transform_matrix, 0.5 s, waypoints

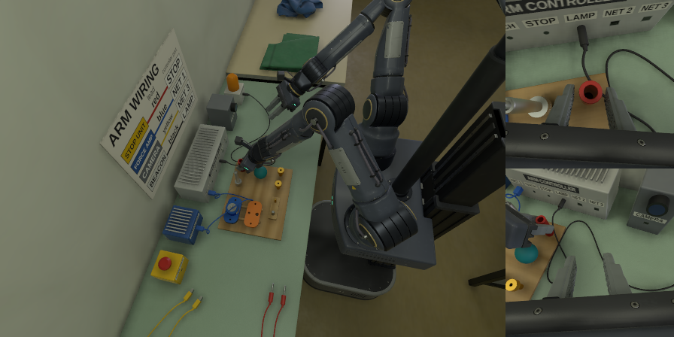R 452 -215 186, 64 30 -71, 42 -91 0, 33. L 538 -43 59, 55 -15 -82, -26 -97 0, 37. Base. Camera 288 509 982, 19 -49 -85, -97 -22 -8
right matrix: 0.639 0.423 0.642 0.452 0.300 -0.906 0.299 -0.215 0.708 0.002 -0.706 0.186; gripper: 0.033
left matrix: 0.792 -0.259 0.553 0.538 -0.212 -0.966 -0.148 -0.043 0.573 0.000 -0.820 0.059; gripper: 0.037
base: 0.000 0.000 0.000

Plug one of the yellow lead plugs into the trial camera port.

right matrix: 0.631 0.474 0.614 0.467 0.326 -0.880 0.344 -0.201 0.704 -0.017 -0.710 0.191
left matrix: 0.791 -0.263 0.552 0.529 -0.217 -0.965 -0.150 -0.039 0.572 -0.001 -0.820 0.078; gripper: 0.046
